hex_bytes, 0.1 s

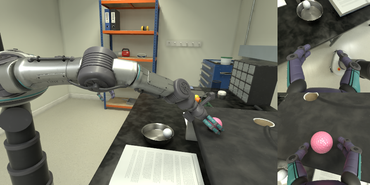R 240 242 443, 76 65 7, 8 0 -100, 57, tips 0 -35 96, 8 33 97, -8 32 97. L -151 267 748, 49 76 -44, -67 1 -74, 53, tips 0 33 96, 8 -32 97, -8 -32 97. Camera 433, 1 30 95, 100 -2 0

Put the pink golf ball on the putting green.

80A8017B780080080053A8008008008008008008008008008008008008008008005C4800800800800800800800800800
